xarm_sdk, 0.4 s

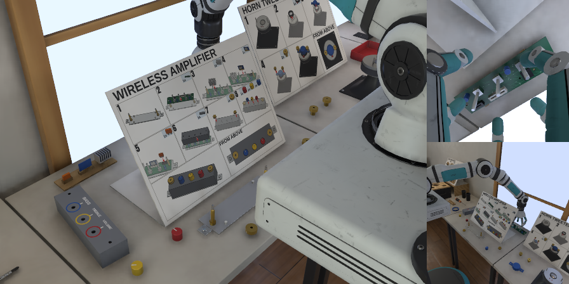R 692 -262 863, 0 0 -100, 100 -7 0, 101, tips 0 -63 147, 55 -18 147, 33 46 147, -33 46 147, -54 -17 147. Base. Camera -80 549 1505, 55 -60 -58, -73 -68 0
arm.set_servo_cartesian([691.6, -261.9, 863.4, -179.7, 0.1, 85.7])
arm.set_gripper_position(545)
arm.move_thumb(0.0, -62.6, 146.9)
arm.move_index(54.9, -18.1, 146.9)
arm.move_middle(33.5, 45.9, 147.1)
arm.move_ring(-33.5, 45.7, 147.1)
arm.move_little(-53.8, -17.4, 146.8)
base.move(0.0, 0.0, 0.0)

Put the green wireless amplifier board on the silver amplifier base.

arm.set_servo_cartesian([691.3, -261.8, 860.5, -179.7, 0.1, 85.6])
arm.set_gripper_position(426)
arm.move_thumb(0.0, -49.0, 146.9)
arm.move_index(37.7, -12.8, 147.0)
arm.move_middle(26.8, 36.7, 147.2)
arm.move_ring(-25.8, 36.5, 147.2)
arm.move_little(-42.1, -13.7, 146.8)
